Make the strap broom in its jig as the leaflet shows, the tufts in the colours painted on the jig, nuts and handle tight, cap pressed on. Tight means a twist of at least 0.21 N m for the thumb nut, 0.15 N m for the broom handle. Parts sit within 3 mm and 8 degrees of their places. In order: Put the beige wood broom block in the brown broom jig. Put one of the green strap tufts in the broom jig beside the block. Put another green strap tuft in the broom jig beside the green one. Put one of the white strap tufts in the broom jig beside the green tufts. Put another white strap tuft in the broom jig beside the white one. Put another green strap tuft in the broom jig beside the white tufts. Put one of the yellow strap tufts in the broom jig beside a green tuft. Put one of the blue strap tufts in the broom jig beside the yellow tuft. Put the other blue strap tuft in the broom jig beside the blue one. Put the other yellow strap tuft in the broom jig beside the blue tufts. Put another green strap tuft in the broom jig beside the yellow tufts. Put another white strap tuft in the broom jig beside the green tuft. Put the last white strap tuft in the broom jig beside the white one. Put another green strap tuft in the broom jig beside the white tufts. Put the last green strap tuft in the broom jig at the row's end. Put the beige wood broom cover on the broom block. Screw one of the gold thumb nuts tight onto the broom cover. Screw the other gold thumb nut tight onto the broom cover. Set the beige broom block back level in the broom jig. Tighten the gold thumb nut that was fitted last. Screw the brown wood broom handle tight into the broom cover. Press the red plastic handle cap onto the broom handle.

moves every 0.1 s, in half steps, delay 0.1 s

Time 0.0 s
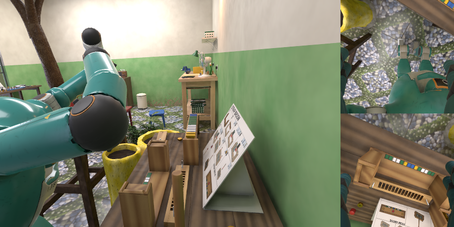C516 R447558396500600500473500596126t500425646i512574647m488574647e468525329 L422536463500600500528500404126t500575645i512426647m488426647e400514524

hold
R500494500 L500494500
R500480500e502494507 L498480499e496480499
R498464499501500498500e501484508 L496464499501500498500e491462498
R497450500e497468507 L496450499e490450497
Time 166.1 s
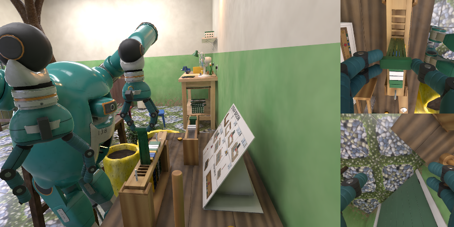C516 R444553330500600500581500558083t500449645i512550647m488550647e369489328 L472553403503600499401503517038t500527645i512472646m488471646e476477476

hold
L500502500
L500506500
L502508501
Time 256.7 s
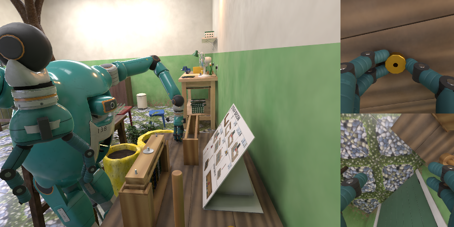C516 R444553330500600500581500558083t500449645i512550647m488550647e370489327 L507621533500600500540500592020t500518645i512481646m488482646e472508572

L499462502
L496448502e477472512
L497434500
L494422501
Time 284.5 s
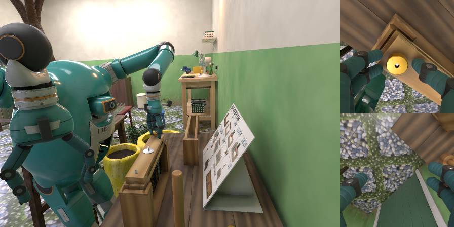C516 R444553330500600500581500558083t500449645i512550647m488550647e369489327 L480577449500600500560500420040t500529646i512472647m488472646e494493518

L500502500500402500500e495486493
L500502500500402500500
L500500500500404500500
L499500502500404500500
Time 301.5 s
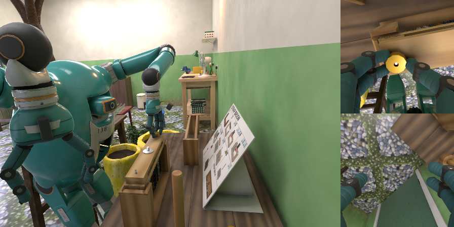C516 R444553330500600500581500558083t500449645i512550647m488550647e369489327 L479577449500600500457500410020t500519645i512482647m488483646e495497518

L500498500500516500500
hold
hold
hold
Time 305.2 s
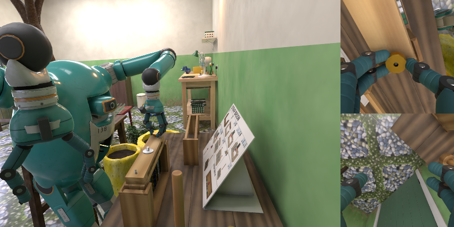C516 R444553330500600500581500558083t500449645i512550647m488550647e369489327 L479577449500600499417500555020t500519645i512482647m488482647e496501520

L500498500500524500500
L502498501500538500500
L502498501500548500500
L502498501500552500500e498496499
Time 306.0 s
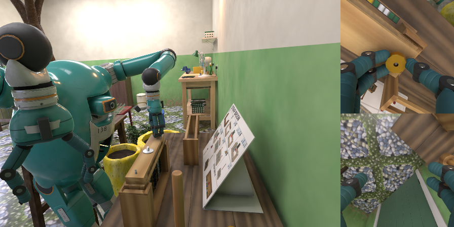C516 R444553330500600500581500558083t500449645i512550647m488550647e370489327 L479577449500600500466500594020t500519646i512482647m488482647e496503520

L502498501500530500500
L499498502500516500500
hold
hold
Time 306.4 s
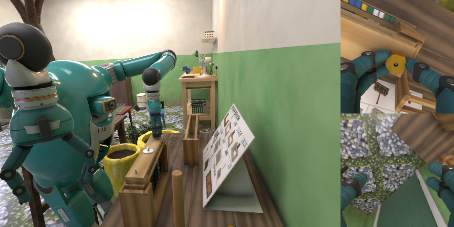C516 R444553330500600500581500558083t500449645i512550647m488550647e370489327 L480577449500600500480500598020t500519646i512482647m488482647e496503521

Lt500486495i500513496m500512496
Lt500495499i500504499m500504499
Lt500501500i500499500m500499500
Lt500502500i500498500m500498500
L500498500t500503500i500497500m500497500
Lt500504499i500496499m500497499
Lt500508499i500492499m500492499
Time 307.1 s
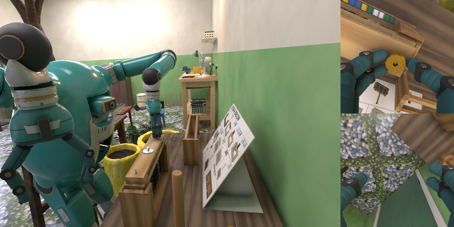C516 R444553330500600500581500558083t500449645i512550647m488550647e370489327 L479577449500600500480500598027t500522646i512478647m488479647e496503521

Lt500507500i500494500
Li500496500m500495500
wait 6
L500502500
hold
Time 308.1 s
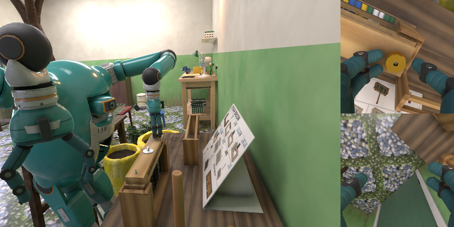C516 R444553330500600500581500558083t500449645i512550647m488550647e370489327 L479577449500600500480500598040t500529646i512472647m488472646e496503521

hold
hold
L499500502500482500500
L499500502500458500500
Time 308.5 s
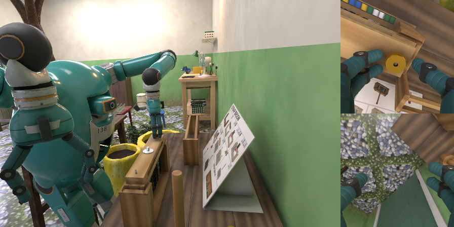C516 R444553330500600500581500558083t500449645i512550647m488550647e370489327 L479577449500600500475500597040t500529646i512472647m488472646e496503521

L500500500500432500500e498492499
L500500500500414500500
L498500499500406500500
L498502499500406500500e500490497
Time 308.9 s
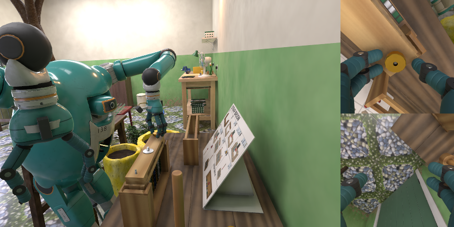C516 R444553330500600500581500558083t500449645i512550647m488550647e370489327 L479577449500600500426500567040t500529646i512472647m488472646e496502520

L498500499500404500500
L498500499500404500500
L498498499500404500500
L498500499500404500500e497488497
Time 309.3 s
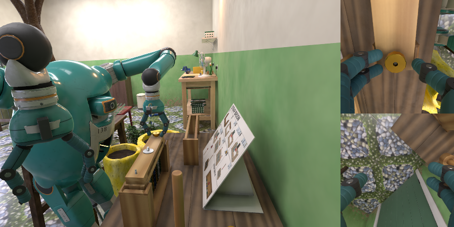C516 R444553330500600500581500558083t500449645i512550647m488550647e370489327 L479577449500600500401500511040t500529646i512472647m488472646e496501520

L501500498500404500500
L501500498498404499500
L501502498500404500500
L501500498500404500500e498488496
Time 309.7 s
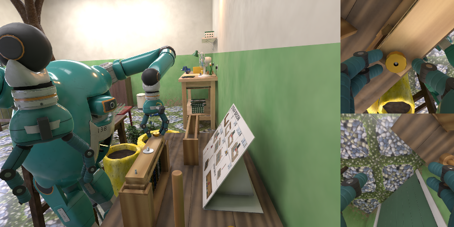C516 R444553330499600500581500558083t500449645i512550647m488550647e370489327 L479577449500600500417500444040t500529646i512472647m488472646e495499519

L501500498500404500500
L501498498500404500500
L501498498500406500500e497488497
L500500500500404500500
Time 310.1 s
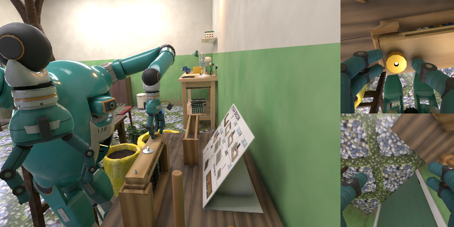C516 R444553330500600500581500558083t500449645i512550647m488550647e369489327 L479577449500600500482500402040t500529646i512472647m488472646e495496518

L500500500500404500500
L502502501500404500500e497488497
L502500501500404500500
L502500501500404500500
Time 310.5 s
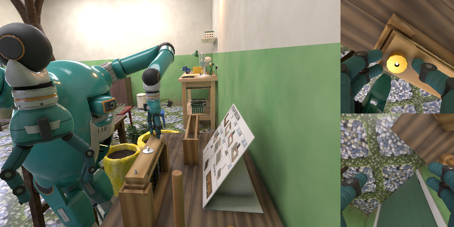C516 R444553330500600500581500558083t500449645i512550647m488550647e370489327 L480577449500600500551500414040t500529646i512472647m488472646e494494518

L502500501500404500500
L502500501500404500500e495484496
L502498501500404500500
L500498500500406500500
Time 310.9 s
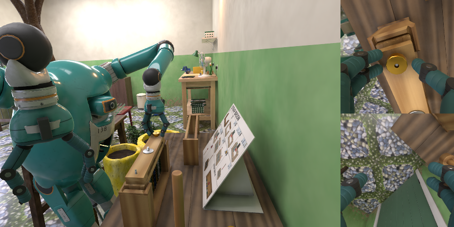C516 R444553330500600500581500558083t500449645i512550647m488550647e370489327 L480577449500600500591500459040t500529646i512472647m488472646e493492517

L502500501500404500500
L500502503500404500500
L500500503500404500500e494482495
L500500500500408500500
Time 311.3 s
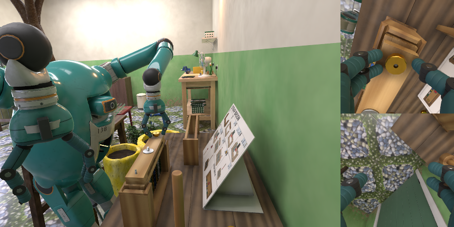C516 R444553330500600500581500558083t500449645i512550647m488550647e370489327 L480577449500600500593500537040t500529646i512472647m488472646e492488517

L498500499500424500500
L498500499500444500500
L499502502500470500500
hold
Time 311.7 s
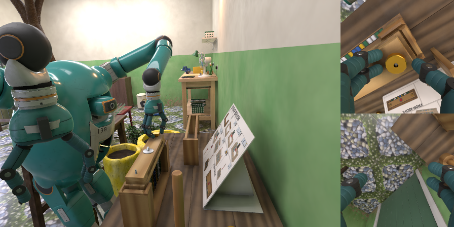C516 R444553330500600500581500558083t500449645i512550647m488550647e369489327 L480577449500600500570500571040t500529646i512472647m488472646e491487516

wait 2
Lt500494500i500505500m500505500
hold
Lt500494500i500505500
Lt500494500i500505500m500505500
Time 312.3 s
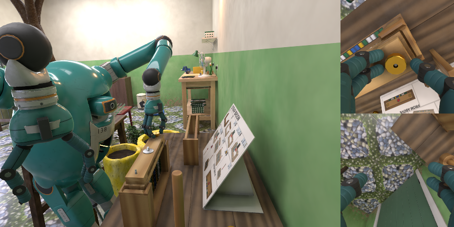C516 R444553330500600500581500558083t500449645i512550647m488550647e369489327 L480578449500600500569500572031t500524646i512476647m488476646e491487516

Lt500494500i500505500m500504500
Lt500494500i500505500m500504500
Lt500499500i500505500m500505500
Lt500496498i500503499m500502499
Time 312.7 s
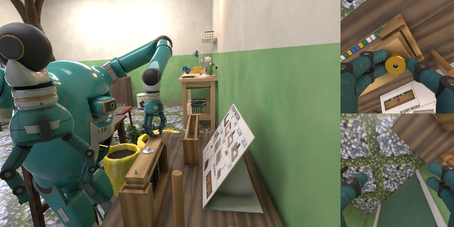C516 R444553330500600500581500558083t500449645i512550647m488550647e369489327 L480577449500600500569500572023t500520646i512481647m488480647e491487516

Lt500488495i500508497m500507497
L500500500t500481492i500513495m500512496
Lt500479491i500514494m500514495
Li500514495
Lt500481492
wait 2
L500498500500510500500
L500498500500522500500
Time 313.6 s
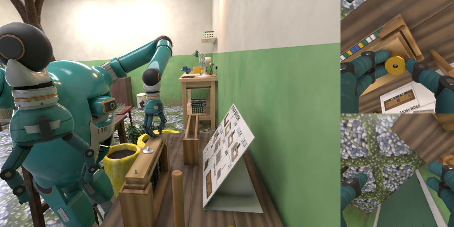C516 R444553330500600500581500558083t500449645i512550647m488550647e369489327 L480578449500600500570500572020t500518645i512482646m488481646e491487516

L500498500500534500500
L498498499500544500500
L498498499500548500500
L498498499500548500500e500502500
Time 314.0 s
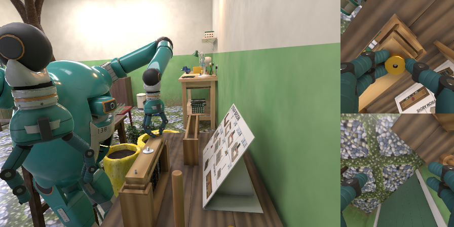C516 R444553330500600500581500558083t500449645i512550647m488550647e369489327 L480578449500600500589500546020t500518645i512482646m488480646e492489517

L501498498500548500500
L498498499500550500500
L498498499500550500500
L498498499500550500500
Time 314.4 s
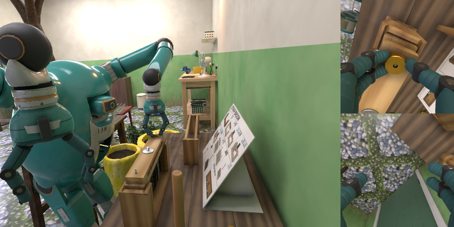C516 R444553330499600500581500558083t500449645i512550647m488550647e370489327 L480578449500600500599500511020t500518645i512482646m488481646e493490517

L498498499500550500500
L498498499500548500500
L498498499500548500500
L497498500500550500500e500500500
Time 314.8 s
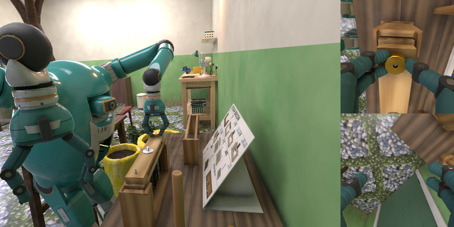C516 R444553330500600500581500558083t500449645i512550647m488550647e369489327 L480578449500600500597500475020t500518645i512482646m488481646e493492517

L497498500500550500500
L498498499500550500500
L498498499500548500500
L497498500500548500500
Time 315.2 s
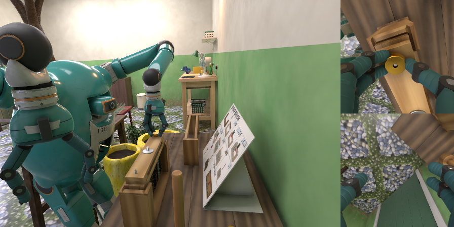C516 R444553330500600500581500558083t500449645i512550647m488550647e369489327 L480578449500600500581500442020t500518645i512481646m488481646e494493517

L499498502500550500500
L499498502500548500500
L499498502500538500500
L499498502500528500500
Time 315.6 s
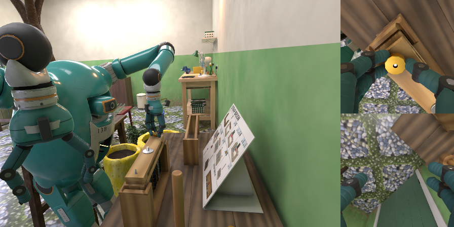C516 R444553330500600500581500558083t500449645i512550647m488550647e369489327 L480578448500600500560500420020t500518645i512482646m488481646e494494518

L499498502500516500500
hold
hold
L500498503501508498500e497492497
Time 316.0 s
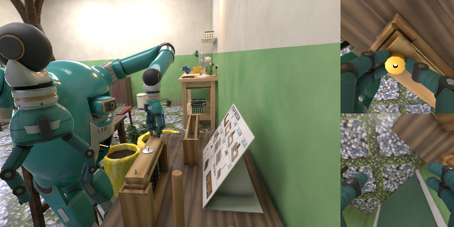C516 R444553330500600500581500558083t500449645i512550647m488550647e369489327 L480578448500600499552500414020t500518645i512482646m488481646e494495518

L499498502501520498500
L499498502500534500500
L499498502500544500500
L499498502500548500500
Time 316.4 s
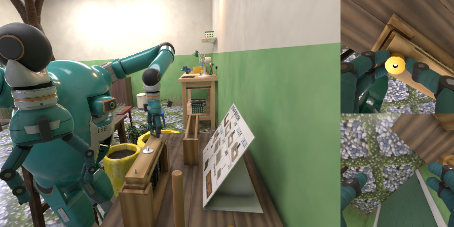C516 R444553330499600500581500558083t500449645i512550647m488550647e370489327 L480578448500600500530499405020t500518645i512482646m488481646e494495518

L499498502500550500500
L499498502500550500500
L499498502500548500500
L500498503500548500500e500498500
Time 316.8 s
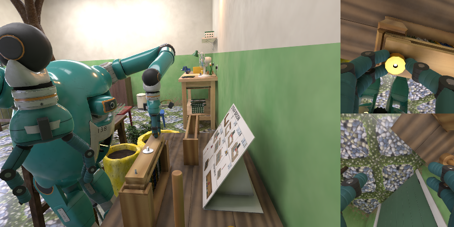C516 R444553330500600500581500558083t500449645i512550647m488550647e370489327 L479578448500600499494499400020t500518645i512482646m488481646e495497518

L500498503500550500500
L499498502501550498500
L499498502501548498500i500513495m500512496
L500498503500548500500
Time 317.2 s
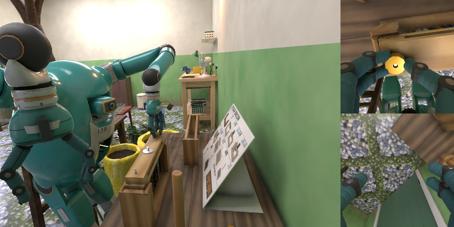C516 R444553330500600500581500558083t500449645i512550647m488550647e369489327 L479578448500600500459500409016t500516645i512483646m488482645e495497518

L500498503500550500500
L500498503500550500500
L500498503500548500500
L500498503500548500500e497498500
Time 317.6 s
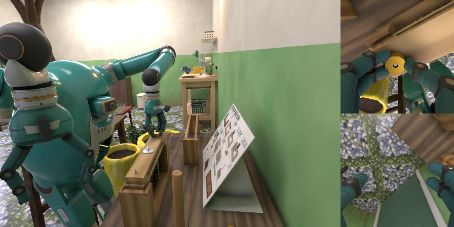C516 R444553330500600500581500558083t500449645i512550647m488550647e369489327 L479578448500600499429500430016t500517645i512483646m488483646e495499519

L500498503501550498500
L500498503501550498500
L500498503500546500500
L500496503500538500500
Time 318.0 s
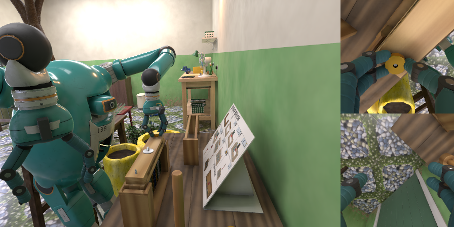C516 R444553330499600500581500558083t500449645i512550647m488550647e370488327 L479578448500600500409500459016t500516645i512483646m488483646e495499519

L500498503500528500500
L502498501500516500500
hold
hold
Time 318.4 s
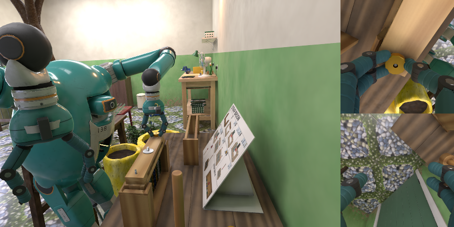C516 R444553330500600500581500558083t500449645i512550647m488550647e370488327 L479578448500600500404500472016t500516645i512483646m488483646e495500519

L500496503500510500500
L500496503500522500500
L500498503501534498500
L500498503501542498500
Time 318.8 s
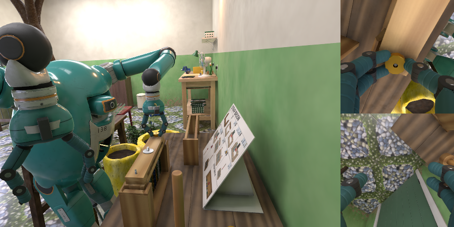C516 R444553330500600500581500558083t500449645i512550647m488550647e370488327 L479578449500600500401500487016t500516645i512483646m488483646e495500519

L500498503500548500500e499496502
L500498503500550500500
L500498503500550500500
L500498503500548500500
